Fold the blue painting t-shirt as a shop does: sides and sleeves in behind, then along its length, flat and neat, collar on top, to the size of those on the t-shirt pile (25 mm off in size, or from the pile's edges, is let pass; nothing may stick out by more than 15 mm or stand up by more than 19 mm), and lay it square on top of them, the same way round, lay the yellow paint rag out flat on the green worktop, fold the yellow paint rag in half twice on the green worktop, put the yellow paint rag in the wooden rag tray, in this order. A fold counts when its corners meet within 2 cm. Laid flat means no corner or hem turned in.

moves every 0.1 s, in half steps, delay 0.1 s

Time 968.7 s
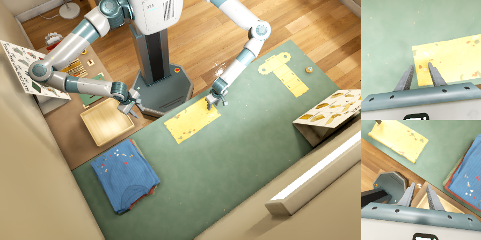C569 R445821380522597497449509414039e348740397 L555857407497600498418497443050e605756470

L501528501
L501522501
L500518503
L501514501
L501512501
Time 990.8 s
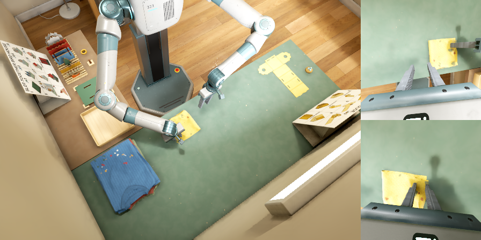C569 R500861358517598511418520447030e412767377 L537833400484598487423479440044e606745468

hold
R501502504498500504500
R501502504494500508500
R501504504492500512500
R501504504492500512500
R500504503492500512500
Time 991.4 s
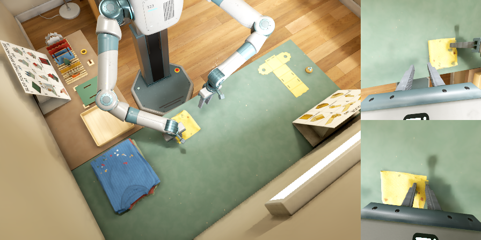C569 R500862358513599508417515446031e416766376 L537833400484598487423479440044e606745468

R498504504491500511500
R498504504494500508500e524494497
R498504504497500506497
hold
R497502503501500499497
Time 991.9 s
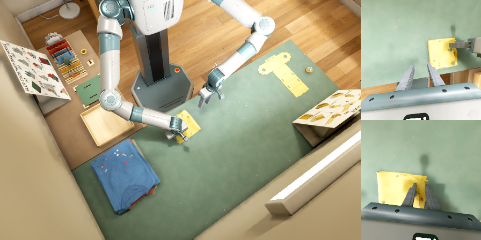C569 R500862358506600503416507446028e419764376 L537833400484598487423479440044e606745468

hold
R496502501501500499497
R496502501501500499500
R496502501501500499497
R494502500
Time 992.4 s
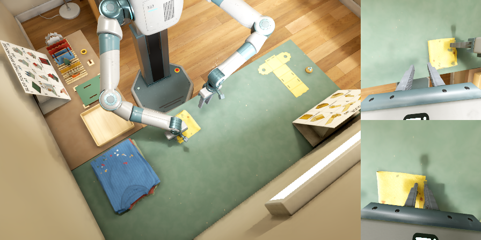C569 R500862358507600504416508446019e418764376 L537833400484598487423479440044e606745468

hold
R494502500501500499500
R496502501501500499497
R494502500
R496502501501500499497
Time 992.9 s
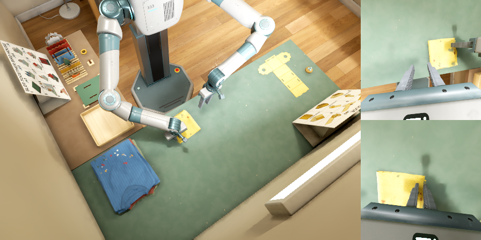C569 R499862357508600505416509446016e417765376 L537833400484598487423479440044e606745468

R494502500
hold
hold
hold
hold
R496494501500500500504
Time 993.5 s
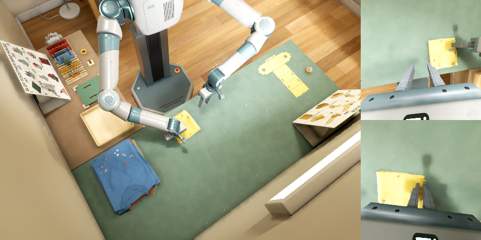C569 R499862357509599506417510446013e417765376 L537833400484598487423479440044e606745468

R497488500
R499480501
R500474503499500499506
R493462507500496500500
R484448509500490500507
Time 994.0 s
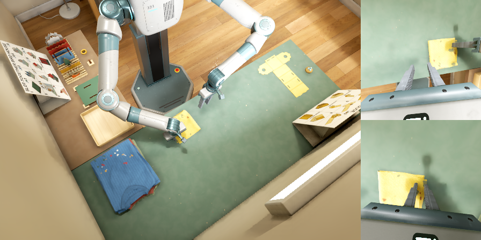C569 R499859357509599506417511446023e415763375 L537833400484598487423479440044e606745468

R477438511500486500500
R475436515500484500505
R474444519499482501500
R474452522499478501505
R474458525498476504500e482470495
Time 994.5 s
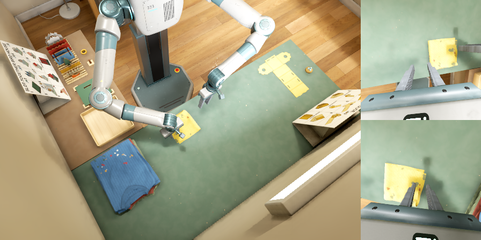C569 R493846360508600506424510435040e408756374 L537833400484598487423479440044e606745468

R472460526498476504506
R474458525498476504500
R474462525498476504500
R482472516
hold
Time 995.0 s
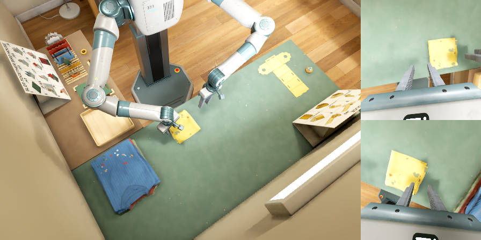C569 R488839364505600505435507424046e403750373 L537833400484598487423479440044e606745468

R496496504500498500500
hold
hold
hold
hold
hold
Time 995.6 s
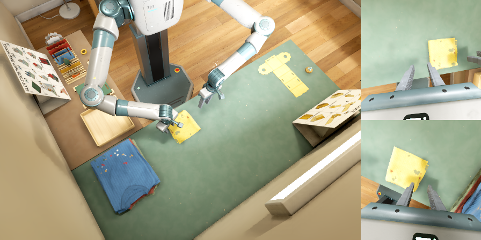C569 R488838365505600505437507423046e403750373 L537833400484598487423479440044e606745468

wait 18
R508502523499506501515
R514508542499512501530
R521514557497516503500
R519518559497518503514
R522518559497518503500
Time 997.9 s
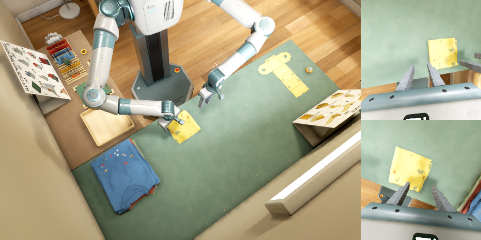C569 R490841372504600503431505428090e405752373 L537833400484598487423479440044e606745468

R521516557497518503515
R522514559497520503500
R521516557497518503500e538514500
R518524549497516503500
R511530539498512504500
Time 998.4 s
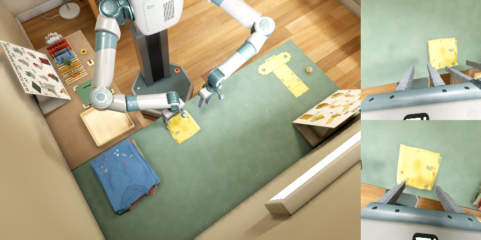C569 R495845384502600501421502438105e412756373 L537833400484598487423479440044e606745468

R507534531500512503500
R502536526499510501500
R499534520
R498532513
R500528506
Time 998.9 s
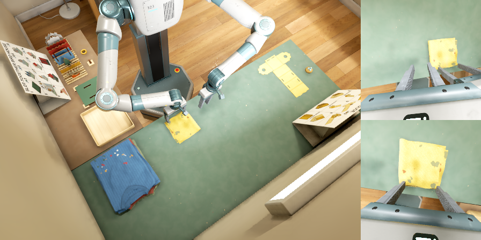C569 R496852389500600500418500443105e415761375 L537833400484598487423479440044e606745468

R500526503
R500526503
R499524501
R500522500
R500518500
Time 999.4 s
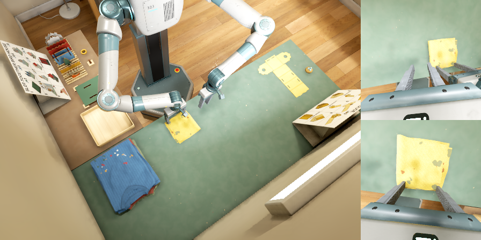C569 R496858389500600500418500443105e416765376 L537833400484598487423479440044e606745468

R500514503
R500512503
R498512504
R500512503
R499508501
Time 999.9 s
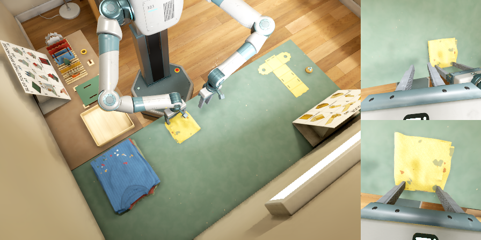C569 R496861389501600500418501443105e416767376 L537833400484598487423479440044e606745468

R499504501
R499502501
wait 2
R499500501
R499488501
R499476501
R500464500
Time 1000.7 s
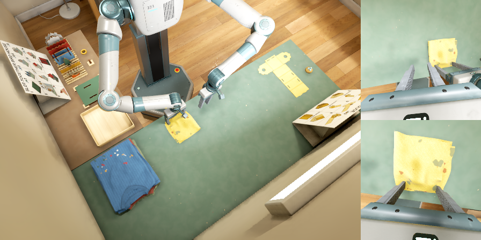C569 R496861389501600500418501443105e416766376 L537833400484598487423479440044e606745468

R500460500e504474493
R500458500
R496460501500498500491
R479458503501488501500
R459456506501474501492
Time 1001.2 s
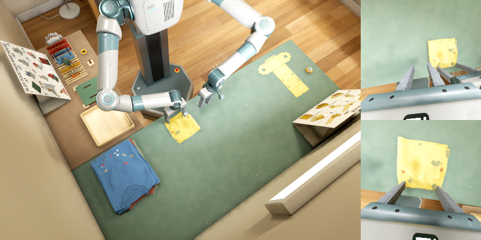C569 R496853389501600500418501443096e414761375 L538833400484598487423479440044e606745468

R442456505500464500500
R435458506500458500491
R435458506500458500500
R439458508499458501492
R440458509499460501500
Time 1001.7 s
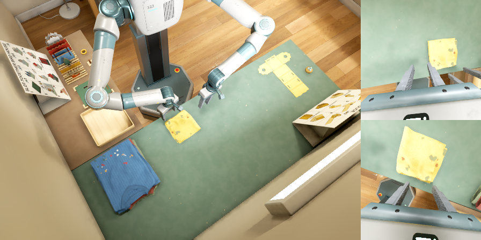C569 R483844389501600500437500423070e401753374 L537833400484598487423479440044e606745468

R443462509500462503500
R459474506501472501500
hold
hold
hold
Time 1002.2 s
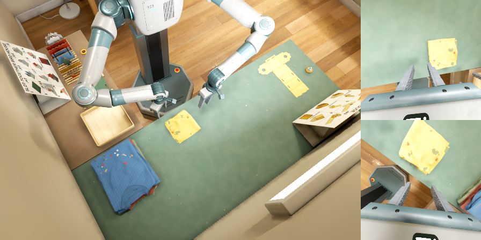C569 R474838390501600500455500411071e394749375 L537833400484598487423479440044e606745468

hold
hold
hold
hold
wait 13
R520506498500512500513e526502495
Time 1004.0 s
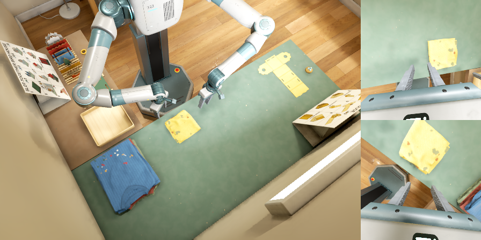C569 R474838390500600500455500411071e394749375 L537833400484598487423479440044e606745468

R540514496500522500527
R557520494500530500500
R561520492500530500513
R563520491500532500500
R561522489499532499514
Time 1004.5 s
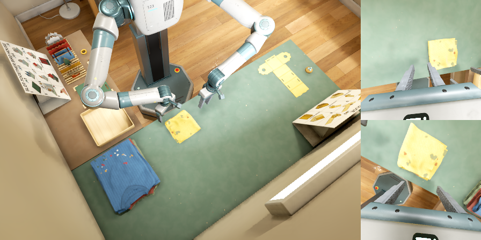C569 R485842388500600501438501421111e404753374 L538833400484598487423479440044e606745468

R560522488497532500500
R557524488499530499500
R551532490500528500500
R547540492500524500500
R543546493499520499500
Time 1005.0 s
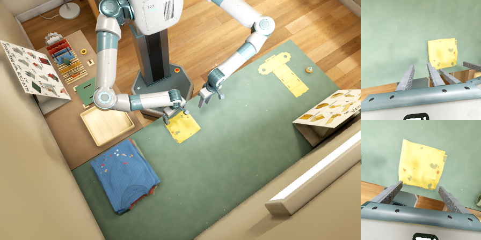C569 R497849386500600501422500437125e416759374 L537833400484598487423479440044e606745468

R541546494499518499500e546530509
R528542495
R514536498
R503532500
R499528499
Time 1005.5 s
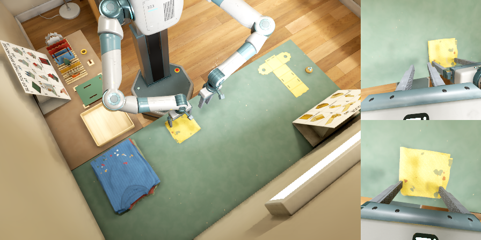C569 R503858384500600500418500443125e422764376 L538833400484598487423479440044e606745468

R499522501
R499516501
R501512501
R500510500
hold
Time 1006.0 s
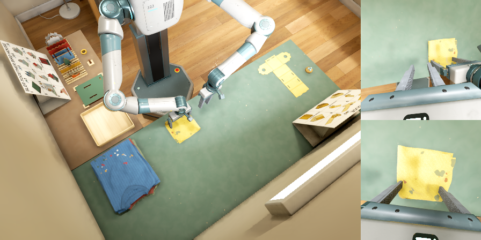C569 R503862384500600500418500443125e423767377 L537833400484598487423479440044e606745468

R500504503
R500504506
R498504510
R498502513
R498502515
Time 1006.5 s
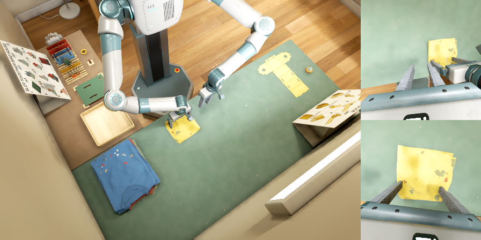C569 R503862385500600499418499443125e423767377 L538833400484598487423479440044e606745468

R498502515
R497502514
R497502514
R497502514
hold
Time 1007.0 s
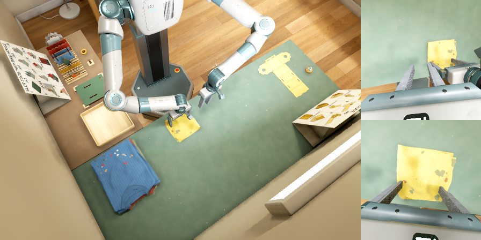C569 R502862387500600499418499443125e423767377 L537833400484598487423479440044e606745468

hold
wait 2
R497502506
R497502508
R495504513
R495504518
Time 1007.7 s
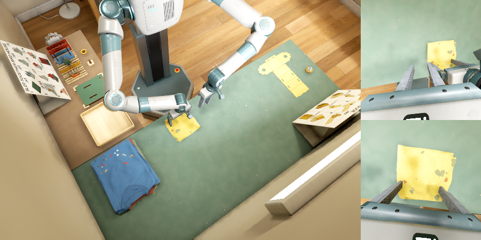C569 R502862388500600499418500443125e423767377 L538833400484598487423479440044e606745468

R495504521
R494504522
R494504522
R492504524
R493504525
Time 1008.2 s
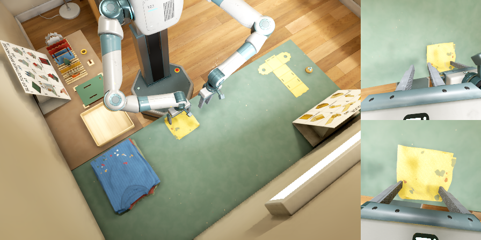C569 R501862391500600499418499443125e422768377 L538833400484598487423479440044e606745468

R493502525e500502500
R493502525
R492502524
R492502524
R493504525
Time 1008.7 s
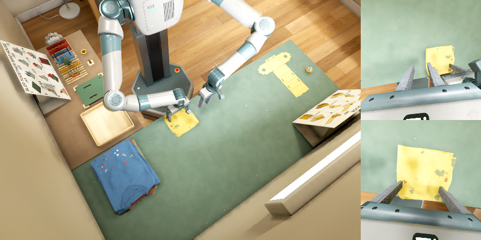C569 R500862396500600499418500443125e422768377 L537833400484598487423479440044e606745468

R493504525
R495504524
R495504524
R495504524
R495504524
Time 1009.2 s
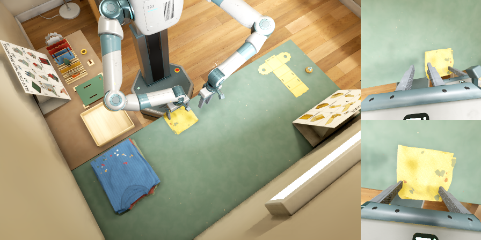C569 R499862400500600499418499443125e422769377 L538833400484598487423479440044e606745468

R494502522
R495502521
R495502518
R497504514
R497504511
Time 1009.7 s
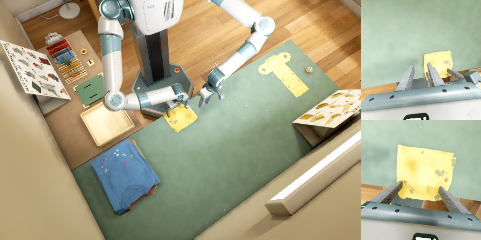C569 R499862403500600499418499443125e422770378 L538833400484598487423479440044e606745468

hold
hold
hold
R498500504 L499500501500498500500
R498498504 L500500503500496500500
R498492504 L501498504501492499500
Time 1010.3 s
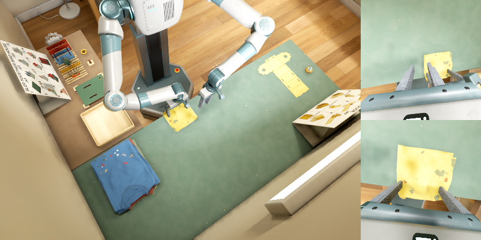C569 R499862403500600499418500443125e422770378 L537833400484598487423479439044e606745468

R498484504 L501498507501490499500
R498474504 L503498509503484497500
R497468503500500500497 L502498511503480497500
R496464501500496500500e500474492 L504498513503478497500
R492462497500490500488 L501500516503476497500
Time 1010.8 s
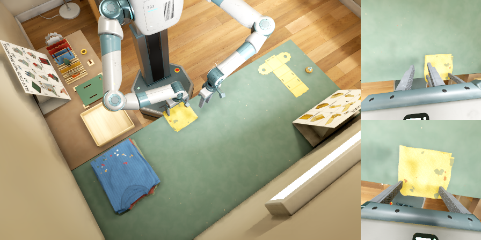C569 R498857404500600500418500443122e421768377 L538833402487598487431481430044e606745468

R483460494500478500500 L498500521503472497500
R473458489500468500491 L492502527503470497500
R468458486500460500500 L489502529501470499500
R467456485500456500491 L488504531501470499500
R465456486500456500500 L489502529501468499500
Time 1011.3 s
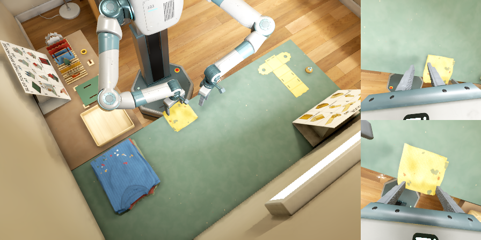C569 R493849401501600500433500425095e415760374 L537833407491599486447484417044e606746469

R464456485500456500494 L489502529501468499500
R464464487499456501500 L489500529501468499500
R465470489497456503496 L489502532503468500500
R469480493496456501500e480470496 L488500531503470500500
R473486495494456500497 L486500529503470500504
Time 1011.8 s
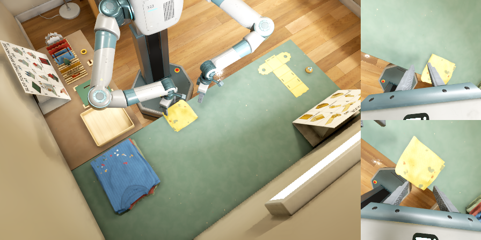C569 R486842398500600499462499408085e408752373 L535834413495599486469485406044e606748469

R475492496494454500500 L484500526501472499500
R475494496493454501497 L482502525500472500508
R473494495493454501500 L481504523500474500500
R476492495493456501496 L479504522500474500503
R476492495494456500500 L479506522500474500500
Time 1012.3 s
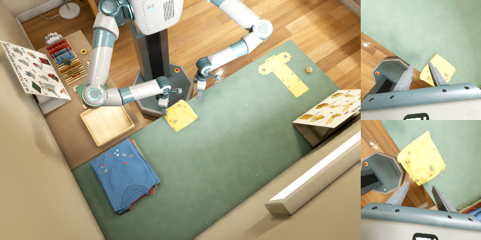C569 R480840397501600494495494400075e403748373 L531835418498599486489486402055e605751468

R477492496494456500497 L479504522500474500503e486512488
R477494496493456498500 L481504523500474500500
R477494496492456500497 L479502525500474500503
R477492496493458501500 L482502522500476500500
R480492496494460500500e480480502 L484502521500478500500
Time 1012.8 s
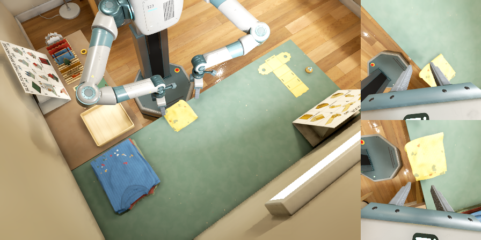C569 R475839395505599490527489404068e398745373 L527836422501599486508486401061e602755466

R482494498494466500500 L485502519500480500500
R485494498494470500497 L488502517500484500503
R486496500496476501500 L490502512500486500500
R492494500497480500500 L491502511500490500500
R493496501 L494500508500492500500
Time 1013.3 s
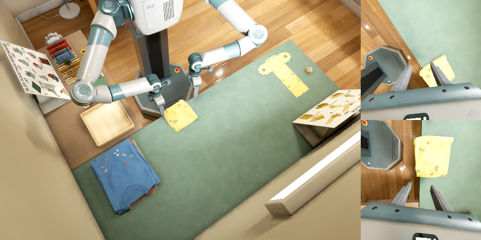C569 R472838395507599488548486413065e394742374 L524837425502599486520486403064e600757465

R496498501500492500500
hold
R499498501 L500500503
hold
hold
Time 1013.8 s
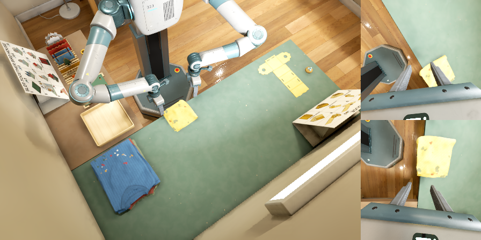C569 R472838394507599488551486415065e392742374 L524837425503599486522486403064e600758465

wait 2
R501498501 L501498501
R503498500 L503498500 B498500500
R506498497 L506498497500498500500 B497500499
R509498495 L509498497 B496499499
R510498493 L510498493 B494499499
R515498489500498500500 L513498491 B493499498
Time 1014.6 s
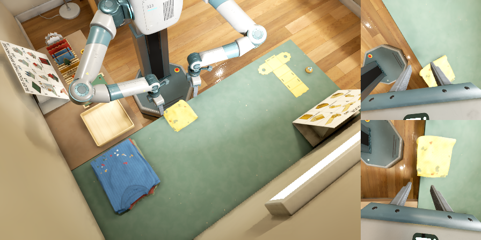C569 R472838394507599488551486415065e392741376 L524837425503599487522486403064e599757466

R516498488 L515498489 B492499498
R519498485 L516498488 B491499498
R520498484 L519498485 B490499498
R522498482497498500500 L520498484499498499500 B489499497
R523498478 L523498481 B488498497
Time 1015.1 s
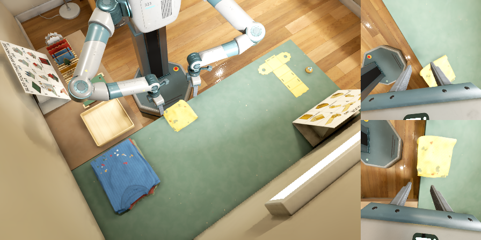C569 R471838395507599489551487415065e391741380 L524837426503599487522486403064e597756470

R525498477 L523498481500498500500 B487498497
R528496474500498500500 L523498478500498500500 B487498497
R529498476 L525498477 B486498496
R532498473500498500500 L531498474 B485498496
R531498471e530492494 L531498474500498500500 B484498497
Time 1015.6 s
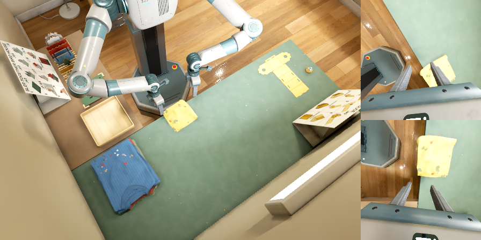C569 R471838395507599488551486415065e389741385 L523837426503599487522487403064e594755476

R532496470499498499500 L531498474 B484498497
R534496469 L531498474499498501500 B484498496
R534498469500498500500 L532498473 B483498496
R534498469500498500500 L534498471499498499500e506488503 B483498496
R535498470 L534498471499496499500 B483498496
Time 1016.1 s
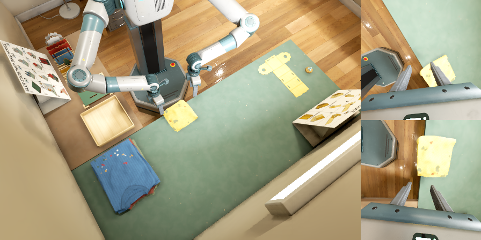C569 R471838395507599488551486415065e388739393 L523837426503599487522486403064e590754483

R534498469499498499500 L534498471 B483498496
R536500469 L532500473 B483498496
R536498469500498500500 L532498473500498500500 B483498496
R535496467500498500500 L532498473 B483498496
R534496469 L532498473500498500500 B484498496
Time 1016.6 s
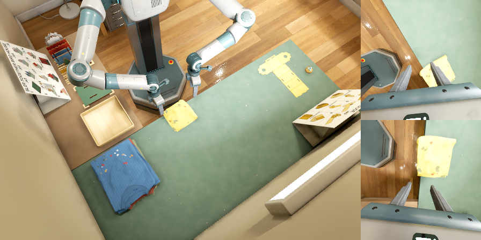C569 R472838395507599488551486415065e388740400 L524837426503599487522486403064e584752489

R532498470499498499500 L531496474 B484498496
R531498471 L528498474500498500500 B485498496
R529498473499498499500 L528498474 B485498496
R529496473 L526498475499498499500 B486498497
R528498474499498501500 L526498478 B486499497
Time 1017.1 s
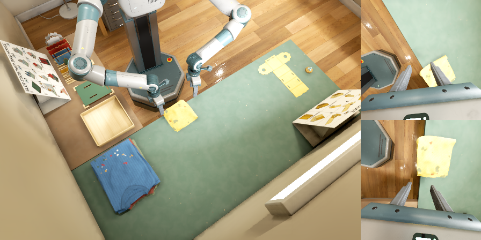C569 R471838394507599488551486415065e387741408 L524837425503599487522487403064e579751494

R528498477499498501500e537498498 L525496480497498500500 B488499497
R523498478 L523498481499498501500 B489499497
R522498480499498499500 L522498482 B489498498
R519498482 L518498484500498500500 B490498498
R516498485 L515496486 B491499498
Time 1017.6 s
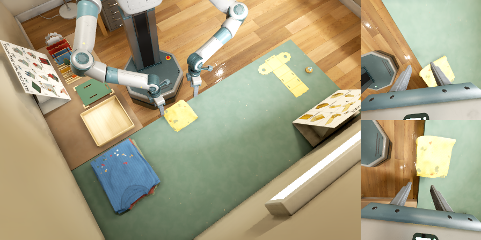C569 R472838394507599488551486415065e388740413 L524837425503599487522486403064e576751498

R515498486500498500500 L513498488 B493499498
R515498489 L513500491 B494499498
R513498491 L512500492 B495499499
R507498493 L506498495 B496500499
R504498496 L504496499 B497500499
